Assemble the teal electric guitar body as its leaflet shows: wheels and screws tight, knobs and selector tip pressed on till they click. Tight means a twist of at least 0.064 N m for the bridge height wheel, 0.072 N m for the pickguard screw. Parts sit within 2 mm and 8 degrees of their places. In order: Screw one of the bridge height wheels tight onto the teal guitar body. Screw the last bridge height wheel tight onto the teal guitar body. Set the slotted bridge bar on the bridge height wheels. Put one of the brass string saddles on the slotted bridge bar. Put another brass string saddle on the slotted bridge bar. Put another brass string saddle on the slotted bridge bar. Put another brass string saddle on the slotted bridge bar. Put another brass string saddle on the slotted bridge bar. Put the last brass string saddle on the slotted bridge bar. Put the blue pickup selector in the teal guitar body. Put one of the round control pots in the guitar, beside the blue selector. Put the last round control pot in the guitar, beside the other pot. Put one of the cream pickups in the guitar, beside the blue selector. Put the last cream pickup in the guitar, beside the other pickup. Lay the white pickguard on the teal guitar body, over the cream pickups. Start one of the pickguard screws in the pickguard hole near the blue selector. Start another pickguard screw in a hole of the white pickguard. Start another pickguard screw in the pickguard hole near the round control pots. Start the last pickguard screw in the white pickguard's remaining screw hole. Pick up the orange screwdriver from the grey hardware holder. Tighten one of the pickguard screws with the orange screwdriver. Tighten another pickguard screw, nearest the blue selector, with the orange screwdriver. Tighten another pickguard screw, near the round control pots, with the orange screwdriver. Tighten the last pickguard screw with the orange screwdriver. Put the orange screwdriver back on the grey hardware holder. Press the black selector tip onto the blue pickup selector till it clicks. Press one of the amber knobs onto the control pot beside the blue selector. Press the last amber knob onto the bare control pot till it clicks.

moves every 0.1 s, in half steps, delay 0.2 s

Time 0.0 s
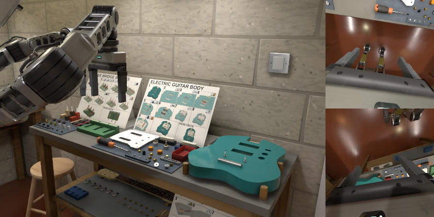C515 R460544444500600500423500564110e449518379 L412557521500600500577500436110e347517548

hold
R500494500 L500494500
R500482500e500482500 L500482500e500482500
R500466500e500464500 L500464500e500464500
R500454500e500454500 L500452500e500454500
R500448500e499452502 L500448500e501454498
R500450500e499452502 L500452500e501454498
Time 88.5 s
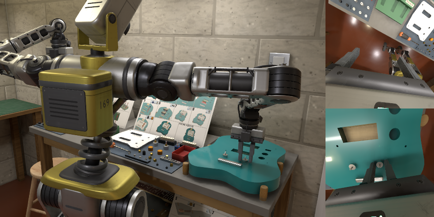C515 R577611488500600500593500463026e573528421 L387547559500600500594500465110e334524522

R500500500502390501500
R500500500502390501500
R500500500500392500500
R500500500500392500500
R499500502500392500500
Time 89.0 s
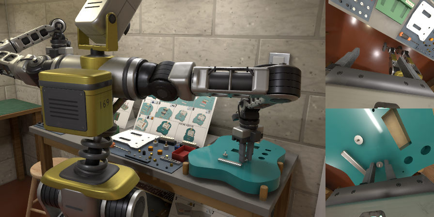C515 R577611488500600500579500561026e573527421 L387547559500600500594500465110e334524522

R500500500500392500500
R500500500500390500500
R500500500500390500500
R500500500500392500500
R500500500500392500500
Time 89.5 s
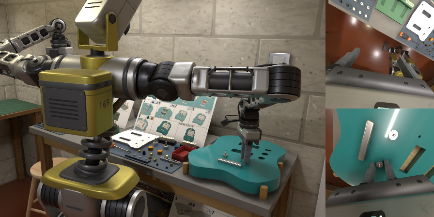C515 R577611488500600500489500599026e573527421 L387547559500600500594500465110e334524522

R500500500500390500500
R500500500500398500500
R500500500500438500500
R500500500500478500500
hold
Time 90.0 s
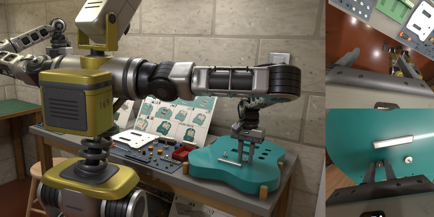C515 R577611488500600500412500547026e573527421 L387547559500600500594500465110e334524522

R500500500500500500474
hold
hold
hold
R500500500500508500500
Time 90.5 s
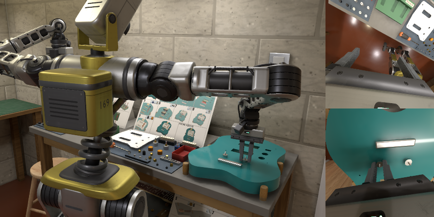C515 R577611488500600500410500544018e573527421 L387547559500600500594500465110e334524522

R500500500500546500500
R500500500500586500500
R500502500500604500500
R500502500500608500500e501508498
R500502500500610500500
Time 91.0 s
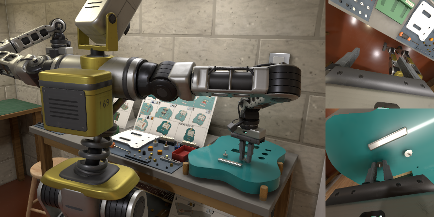C515 R577611488500600500437500578018e573527421 L387547559500600500594500465110e334524522

R500500500500610500500
R500502500500610500500
R499502502500608500500
R499502502500608500500
R499502502500610500500
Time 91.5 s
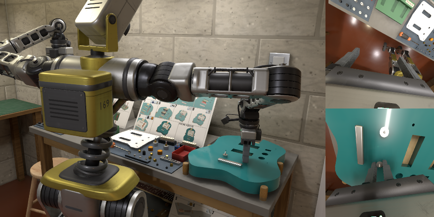C515 R577611488500600500535500594018e573528421 L387547559500600500594500465110e334524522

R499502502500610500500
R499502502502608501500
R499502502502608501500
R499502502500610500500
R499502502500610500500
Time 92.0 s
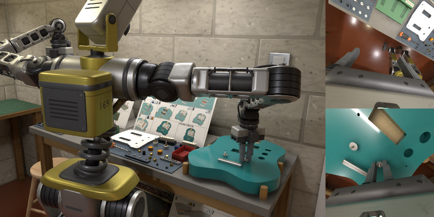C515 R577611488500600500598500519018e573528421 L387547559500600500594500465110e334524522

R499502502500608500500
R499502502500608500500
R499502502500610500500
R500502500500610500500
R500502500500608500500
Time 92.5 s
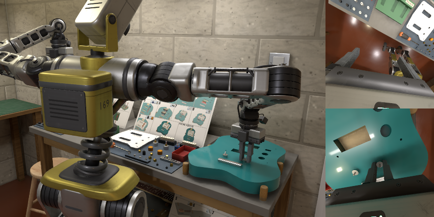C515 R577611488500600499567500425018e573528422 L387547559500600500594500465110e334524522

R500502500500608500500
R500502500500610500500
R500502500500610500500
R500502500500608500500
R500502500500608500500
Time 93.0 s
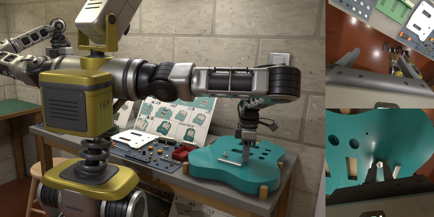C515 R577611488500600500470500405018e573528421 L387547559500600500594500465110e334524522

R500502500500602500500
R500502500500564500500
R500500500500522500500
hold
hold
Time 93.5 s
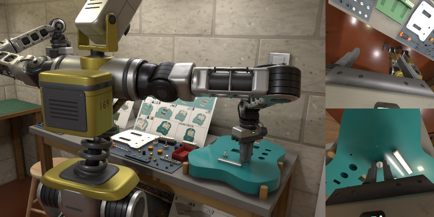C515 R577611488500600500411500454018e573528421 L387547559500600500594500465110e334524522

R500500500500500500514
R500500500500500500508
hold
hold
hold
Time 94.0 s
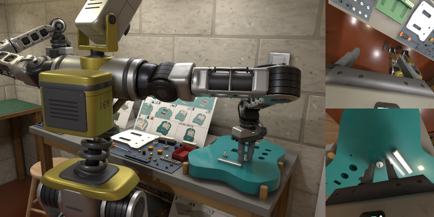C515 R577611488499600500411500455025e573528421 L387547559500600500594500465110e334524522

hold
R500500500500476500500
R500500500500432500500
R500502500500402500500
R500502500500392500500
R500500500500390500500
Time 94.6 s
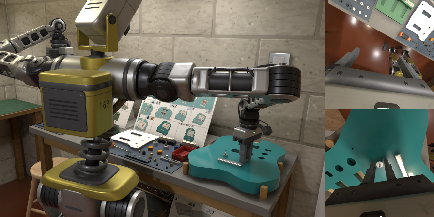C515 R577611488500600500431500428026e573528422 L387547559500600500594500465110e334524522

R500498500500392500500
R500500500500392500500
R500500500500390500500
R500500500502390501500
R500500500502392501500
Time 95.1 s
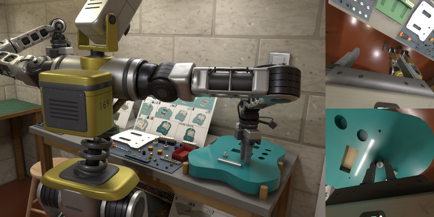C515 R577611488500600499526499403026e573528422 L387547559500600500594500465110e334524522

R500500500500392500500
R500500500500390500500
R500500500500390500500
R500500500500392500500
R500500500500392500500
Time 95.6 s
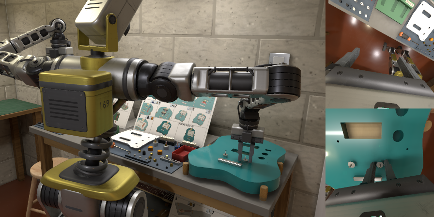C515 R577611488500600500596500473026e573527422 L387547559500600500594500465110e334524522

R500500500500392500500
R500500500500390500500
R500500500500390500500
R500500500500392500500
R500500500500392500500
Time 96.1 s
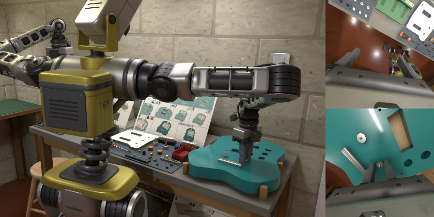C515 R577611488500600500572500569026e573527422 L387547559500600500594500465110e334524522

R500500500499390502500
R500500500499390502500
R500500500500392500500
R500500500500392500500
R500500500500392500500
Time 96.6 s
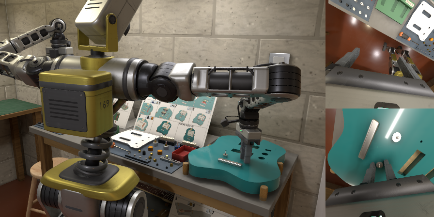C515 R577611488500600500478500598026e573527422 L387547559500600500594500465110e334524522

R500500500500392500500
R502500501500416500500
R500500500500458500500
R500500500
hold
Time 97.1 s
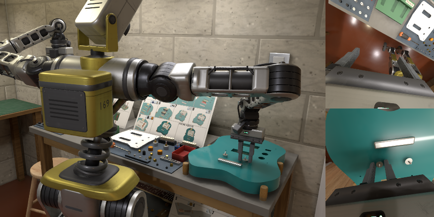C515 R577611488500600500411500545026e573527422 L387547559500600500594500465110e334524522

R500500500500502500474
R500500500
hold
hold
R500500500500522500500
R500500500500562500500
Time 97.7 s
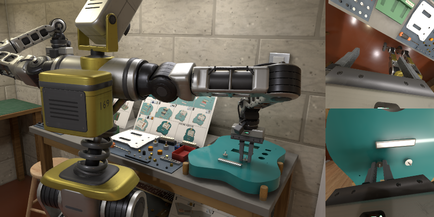C515 R577611488500600500410500544018e573527422 L387547559500600500594500465110e334524522

R500500500500590500500
R500500500500600500500
R500500500500602500500
R500500500500600500500
R500500500500600500500
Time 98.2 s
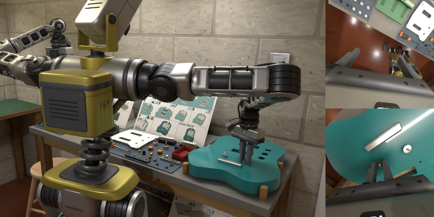C515 R577611488500600500450500587018e573527422 L387547559500600500594500465110e334524522

R500500500500600500500
R499500502500600500500e501508498
R499500502500602500500
R499500502500602500500
R499500502500600500500
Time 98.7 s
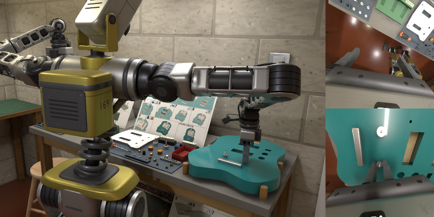C515 R577611488500600500541500591018e573527422 L387547559500600500594500465110e334524522

R499500502500600500500
R499500502500600500500
R499500502500600500500
R499500502500602500500
R499500502501602498500
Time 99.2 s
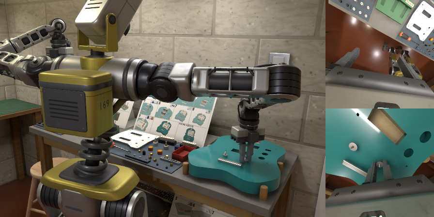C515 R577611488500600500598500519018e573527422 L387547559500600500594500465110e334524522

R499500502501600498500
R499500502500600500500
R499500502502600501500
R500500500500602500500
R498500499500602500500
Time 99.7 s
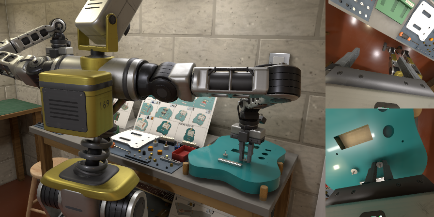C515 R577611488500600500572500431018e573527422 L387547559500600500594500465110e334524522

R498500499500578500500
R498500499500538500500
R500500500
hold
hold
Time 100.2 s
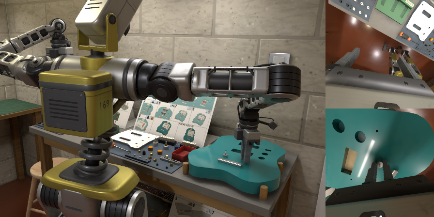C515 R577611488500600500508500400018e573527422 L387547559500600500594500465110e334524522

R500500500500528500500
R500500500500556500500
R500500500500566500500
R500500500500562500500
R500500500500540500500
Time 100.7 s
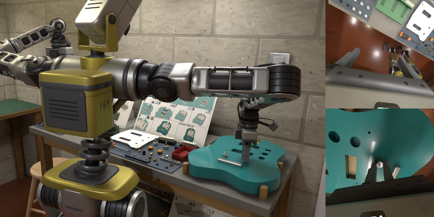C515 R577611488500600500481500402018e573527422 L387547559500600500594500465110e334524522

hold
hold
hold
R500500500500528500500
R500500500500556500500
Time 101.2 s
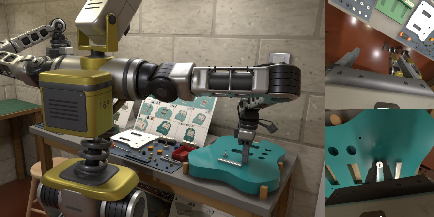C515 R577611488500600500458500409017e573527422 L387547559500600500594500465110e334524522

R500500500500566500500
R500500500500562500500
R500500500500540500500
hold
hold
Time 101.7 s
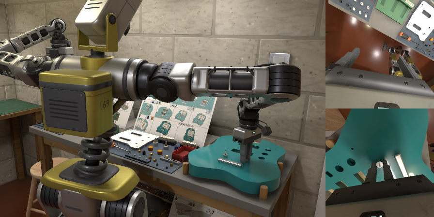C515 R577611488500600500421500438018e573527422 L387547559500600500594500465110e334524522

hold
R500500500500500500514
R500500500500500500508
hold
hold
R500500500500476500500
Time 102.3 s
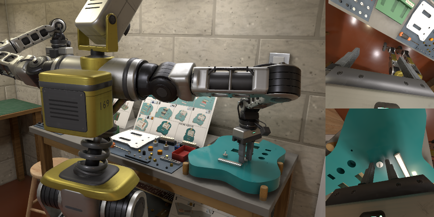C515 R577611488500600500420500440025e573527422 L387547559500600500594500465110e334524522

R500500500500432500500
R500500500500402500500
R500500500500394500500
R500500500500392500500
R500500500500392500500
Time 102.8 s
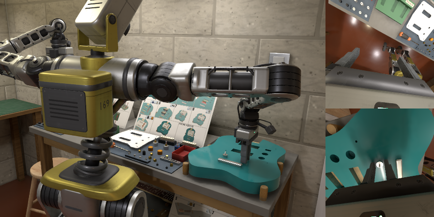C515 R577611488500600500452500412026e573527422 L387547559500600500594500465110e334524522

R500500500500392500500
R500500500500392500500
R500500500500392500500
R500500500500392500500
R500500500500392500500
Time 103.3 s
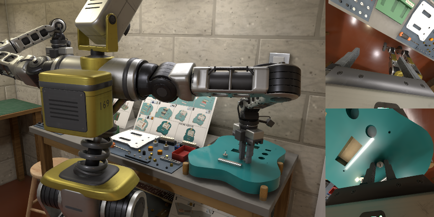C515 R577611488500600500550500413026e573527422 L387547559500600500594500465110e334524522

R500500500500392500500
R500500500500392500500e501508498
R500500500500392500500
R502500501500392500500
R501500498500392500500
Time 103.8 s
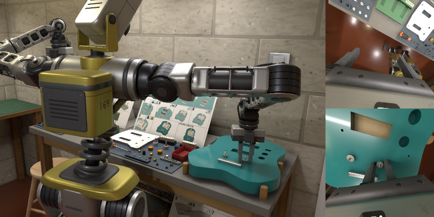C515 R577611488500600500600500498026e573527422 L387547559500600500594500465110e334524522

R500500500500392500500
R500500500500392500500
R500500500499392502500
R500500500499392502500
R500500500500392500500
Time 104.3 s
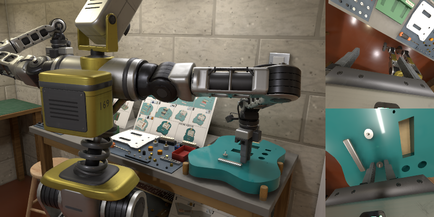C515 R577611488500600500554500584026e573527422 L387547559500600500594500465110e334524522

R499500502500392500500
R500500500500416500500
R500500500500458500500
hold
hold
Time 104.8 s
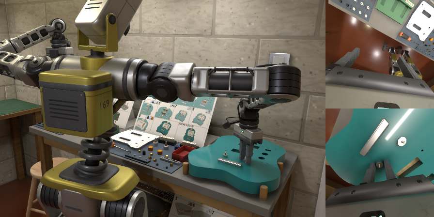C515 R577611488500600500463500593026e573527422 L387547559500600500594500465110e334524522

R500500500500502500474
hold
hold
hold
R500500500500514500500
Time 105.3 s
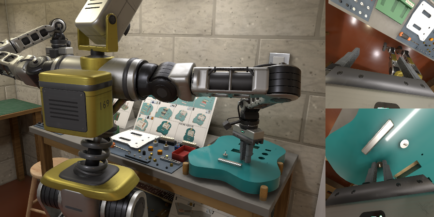C515 R577611488500600500459500591017e573527422 L387547559500600500594500465110e334524522

R500500500500540500500
R500500500500560500500
R500500500500568500500
R500500500500554500500
R500500500500526500500
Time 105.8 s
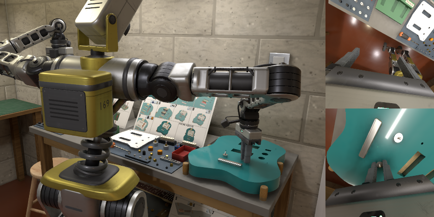C515 R577611488500600500490500599018e573527422 L387547559500600500594500465110e334524522

hold
hold
R500500500500542500500
R500500500500584500500
R500500500500598500500
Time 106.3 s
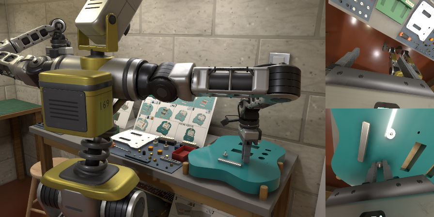C515 R577611488500600500511500599018e573527422 L387547559500600500594500465110e334524522

R499500502500598500500
R500500500500600500500
R500500500501600498500
R500500500501600498500
R500500500500592500500
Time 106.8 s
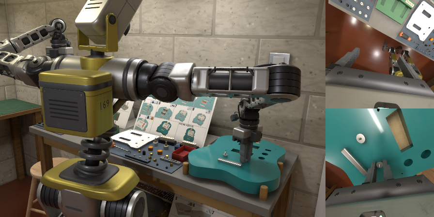C515 R577611488500600500586500551018e573527422 L387547559500600500594500465110e334524522

R500500500500558500500
R500500500500522500500
hold
hold
R500500500500534500500
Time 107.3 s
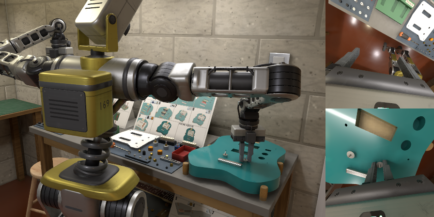C515 R577611488500600500600500500018e573527422 L387547559500600500594500465110e334524522

R500500500500562500500
R500500500500546500500
hold
R500500500500502500500
hold
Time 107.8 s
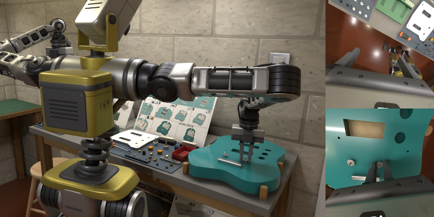C515 R577611488500600500595500470017e573527422 L387547559500600500594500465110e334524522

R500500500500504500500
R500500500500524500500
R500500500500542500500
R500500500500532500500
R500500500500514500500
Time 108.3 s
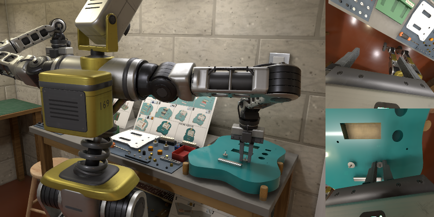C515 R577611488500600500591500459017e573527422 L387547559500600500594500465110e334524522

hold
hold
R500500500500502500514
R500500500500502500510
hold
hold
